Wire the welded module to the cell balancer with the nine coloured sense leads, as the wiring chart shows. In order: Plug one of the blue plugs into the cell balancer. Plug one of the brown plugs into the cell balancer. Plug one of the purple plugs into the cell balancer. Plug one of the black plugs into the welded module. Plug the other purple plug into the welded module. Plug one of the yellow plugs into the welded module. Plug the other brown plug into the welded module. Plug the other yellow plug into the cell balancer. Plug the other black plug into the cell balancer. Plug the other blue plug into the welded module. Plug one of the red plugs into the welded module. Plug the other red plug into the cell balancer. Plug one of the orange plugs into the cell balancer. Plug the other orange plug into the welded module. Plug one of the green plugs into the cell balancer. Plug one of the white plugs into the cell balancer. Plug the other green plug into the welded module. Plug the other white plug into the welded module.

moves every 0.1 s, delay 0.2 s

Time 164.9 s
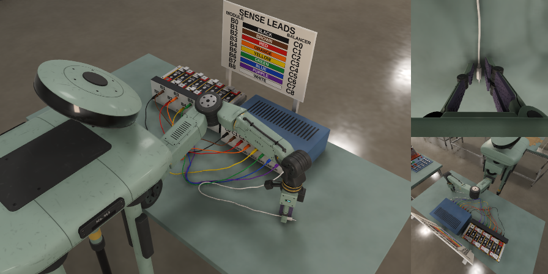C542 R572780466500600500532501595022e507715528

R500502500500500500478
hold
hold
hold
hold
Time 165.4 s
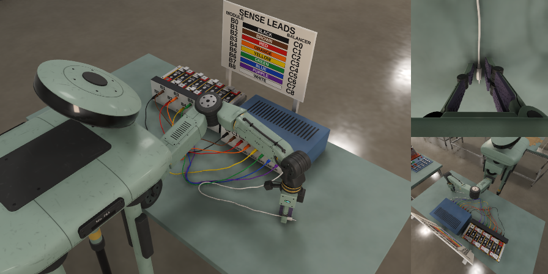C542 R572780466500600500532500595022e507715528

hold
hold
hold
hold
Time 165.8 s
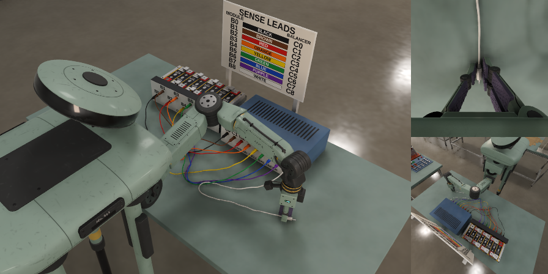C542 R572780466500600500531500595011e507715528

hold
hold
hold
R494495501
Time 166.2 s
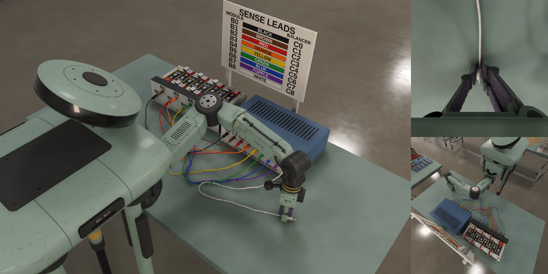C542 R572780466500600500531500595010e507715528

R490487503
R492476504
R494468505e491484501
R487466514500497501500e480481507
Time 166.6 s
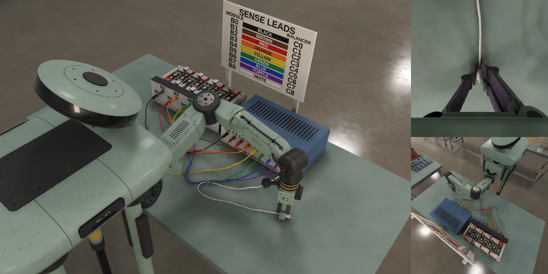C542 R569775467500600499532500595010e504713530

R476468526500494500500e467483515
R468477534500490500500e461498523
R466486537500486501500e461510525
R464492540500483501500
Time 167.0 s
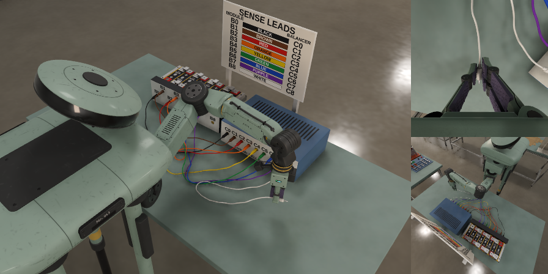C542 R560762476501600499524500597010e491708536

R462494541500482501500
R462495539500482501500
R462496539500482501500e447499511
R463496539500483501500e445499508
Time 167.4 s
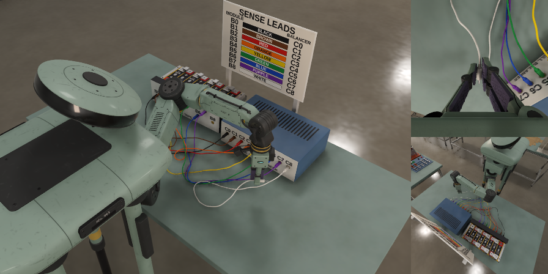C542 R544759493501600499498501600010e470710544

R463495540500483501500e445500504
R464496540500483501500e447500500
R465496541500483501500e447495495
R466495543500482501500e449496492
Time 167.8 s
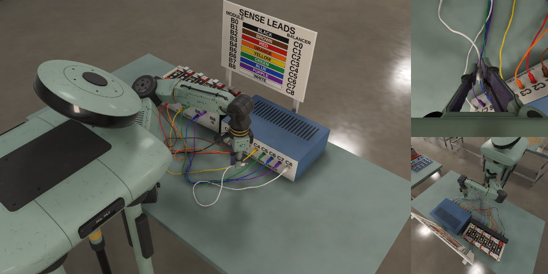C542 R528757510501600499473501596010e446711546

R469495542501483501500e457501492
R472495545501483501500e462503492
R475495547500483500500e468502491
R478495549500483500500e474502492
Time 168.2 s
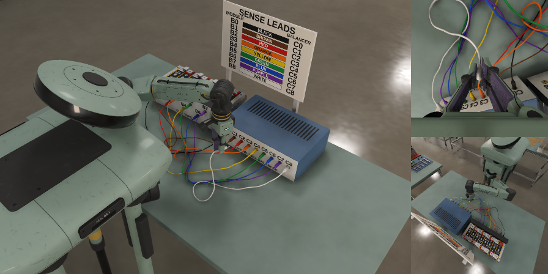C542 R514755528500600499449501586010e426711542

R481495551501483500500e482501493
R487496552501483501500e491499496
R491498552501483501500e498500499
R493505552501487500500e502503502
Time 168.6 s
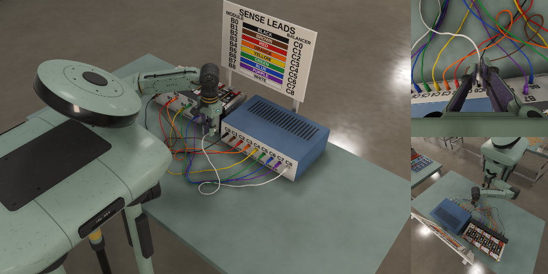C542 R505753550501600499429501570010e417711539

R494514549501491500500e502509504
R496529535501495500500e501515505
R499539519e498520505
R501535507e496516503
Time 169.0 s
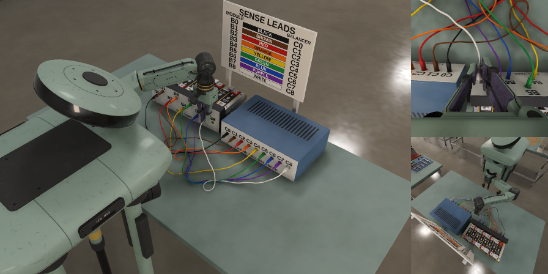C542 R502759569500600499419501559010e418715541

R501525501
R501514499
hold
hold
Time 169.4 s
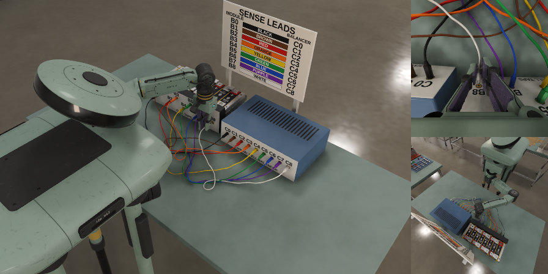C542 R502770571500600500419500559010e417721542

hold
R500500500
hold
R503501503500499500500
R506502507500498500500
R508502509
R507501509501499500500
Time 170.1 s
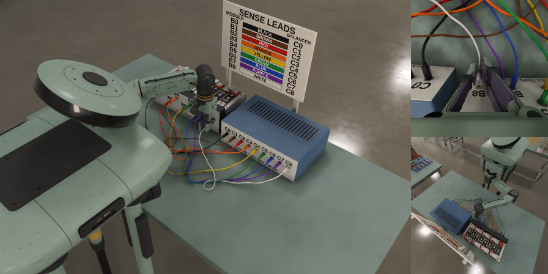C542 R502770571500600500419501558010e417721542

R507500510
R508500511
hold
hold
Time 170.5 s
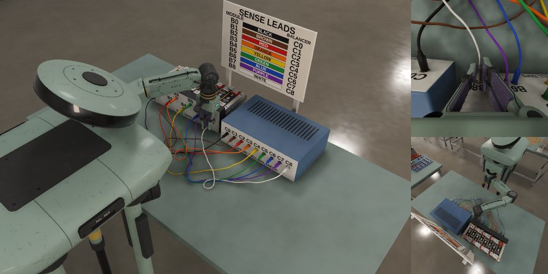C542 R505771575500600499418500557010e422721544

R501501502
R500500501
hold
R500500501
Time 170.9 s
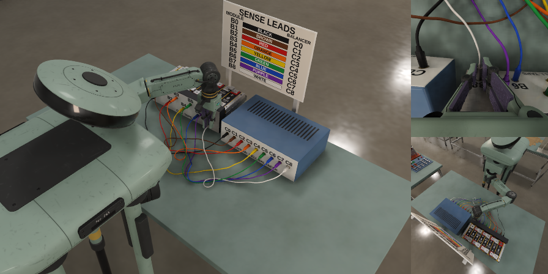C542 R506771576500600500418500557010e422721544

hold
hold
R500500501500500500514
R500500501500500500512
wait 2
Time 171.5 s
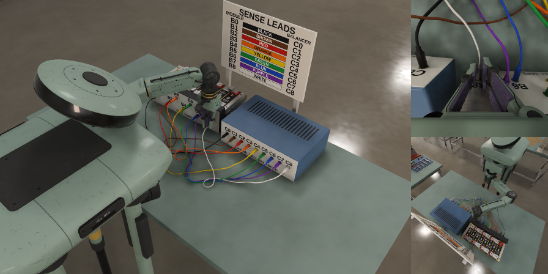C542 R506771576500600500418500557011e422721544

hold
hold
R500493500
R500480499e503487498
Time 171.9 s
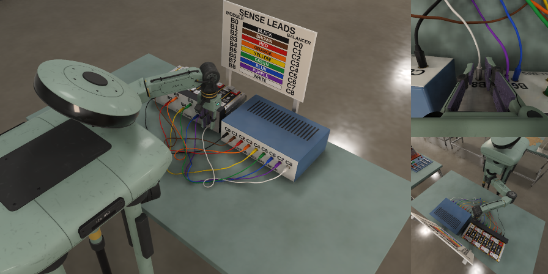C542 R506771576500600500418500557022e422721544

R499466498e503480496
R499457497e503478495
R496454494500500500538e500478493
R492455488e497478491
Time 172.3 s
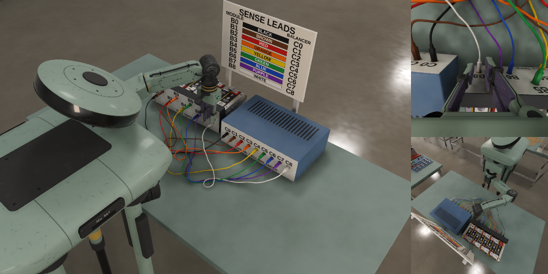C542 R505758575500600500418500557022e423714543

R486459481e490480489
R480465475e483483487
R476472469e477487485
R473480464e472491483
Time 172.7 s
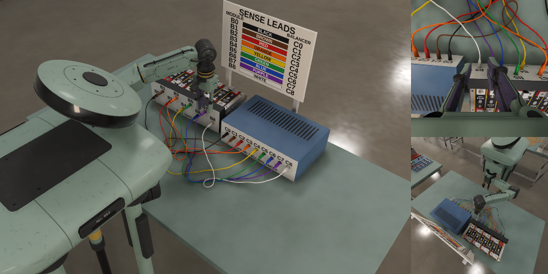C542 R500740568500600500418500557042e419706538

R472487463e471495482
R474492464e472498483
R478495468
R484497477
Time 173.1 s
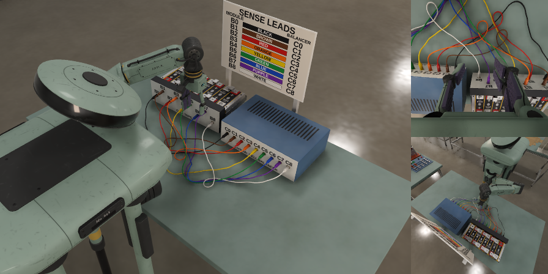C542 R489733552500600501418500557060e406703530

R490500487
R496501495
hold
R500500500500500500500
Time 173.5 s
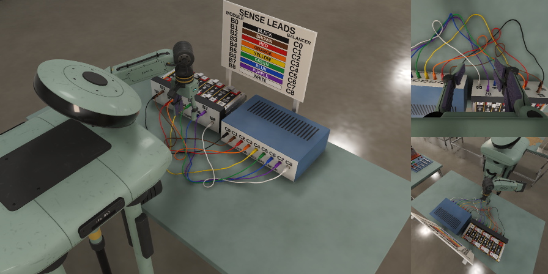C542 R484732545500600501418500557060e402703527

hold
hold
hold
hold
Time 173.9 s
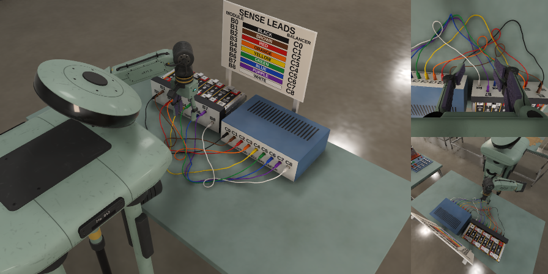C542 R484732545500600501418500557060e401704527

hold
hold
hold
hold
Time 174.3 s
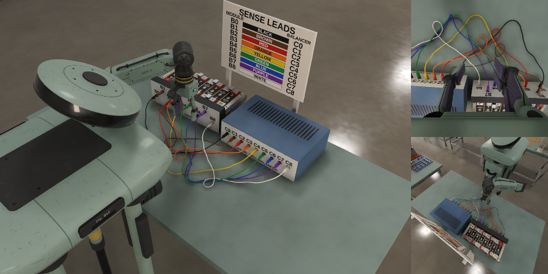C542 R484732545500600500418500557060e402704527

hold
hold
hold
hold
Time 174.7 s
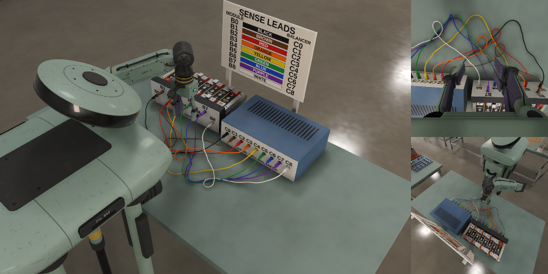C542 R484732545500600500418500557060e402704527

done
